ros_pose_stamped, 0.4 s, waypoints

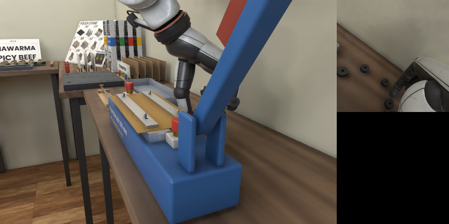R 672 -76 22, 0 0 -100, 100 -1 0, 19, tips 21 38 177, 22 95 178, 9 63 103, -14 56 91, -30 56 82. Base. Camera 411 -507 205, 37 88 -31, 92 -39 0
pose: {position: {x: 0.6724, y: -0.0762, z: 0.0219}, orientation: {x: 0.712, y: 0.702, z: -0.001, w: 0.002}}
gripper: {position: 0.0190}
thumb: {thumb_x: 0.0209, thumb_y: 0.0385, thumb_z: 0.1769}
index: {index_x: 0.0216, index_y: 0.0948, index_z: 0.1784}
middle: {middle_x: 0.0093, middle_y: 0.0627, middle_z: 0.1028}
ring: {ring_x: -0.0139, ring_y: 0.0556, ring_z: 0.0911}
little: {little_x: -0.0303, little_y: 0.0561, little_z: 0.0823}
base: {forward: 0.0000, left: 0.0000, turn_left: 0.000}

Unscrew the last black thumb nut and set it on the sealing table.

pose: {position: {x: 0.6725, y: -0.0769, z: 0.0284}, orientation: {x: 0.712, y: 0.702, z: -0.001, w: 0.002}}
gripper: {position: 0.0176}
thumb: {thumb_x: 0.0211, thumb_y: 0.0384, thumb_z: 0.1769}
index: {index_x: 0.0207, index_y: 0.0927, index_z: 0.1774}
middle: {middle_x: 0.0083, middle_y: 0.0618, middle_z: 0.1050}
ring: {ring_x: -0.0138, ring_y: 0.0567, ring_z: 0.0931}
little: {little_x: -0.0304, little_y: 0.0556, little_z: 0.0843}
base: {forward: -0.0001, left: 0.0000, turn_left: 0.000}
